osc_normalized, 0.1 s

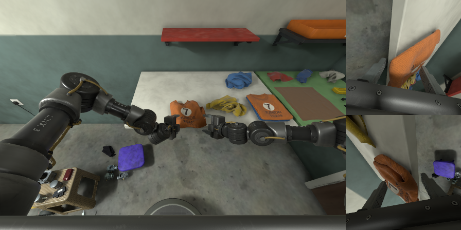R 556 -185 834, 70 41 -58, -64 -1 -77, 78. L 557 -27 832, 71 -40 -58, 64 0 77, 78. Base. Head 0 49. Camera 128 0 1393, 66 0 -75, 0 -100 0

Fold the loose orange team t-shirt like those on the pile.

[0.026, 0.009, 0.004, 0.000, 0.000, 0.000, -0.42, 0.021, -0.006, 0.004, 0.000, 0.000, 0.000, -0.42, 0.000, 0.000, 0.000, 0.000, 0.000]
